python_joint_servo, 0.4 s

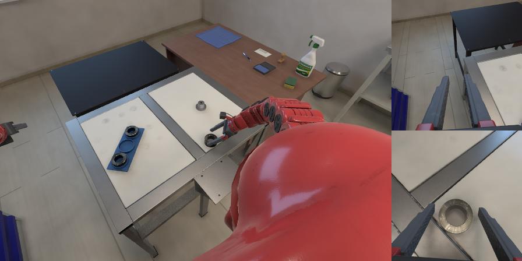R joints 86 30 -21 -11 54 -18 62, 549 -468 46, 50 42 -75, 64 -77 0, 80. L joints 37 37 -24 -9 40 -6 156, 888 176 273, 76 -16 -62, -18 -98 3, 27. Torso joints 726. Camera 145 -49 796, 50 -40 -77, -62 -78 0
right.servo_j([1.496, 0.530, -0.375, -0.193, 0.943, -0.320, 1.075])
right.gripper.move(0.080)
left.servo_j([0.639, 0.654, -0.415, -0.162, 0.695, -0.113, 2.714])
left.gripper.move(0.027)
torso.move(0.726)

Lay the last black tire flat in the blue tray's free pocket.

right.servo_j([1.472, 0.514, -0.351, -0.187, 0.908, -0.315, 1.070])
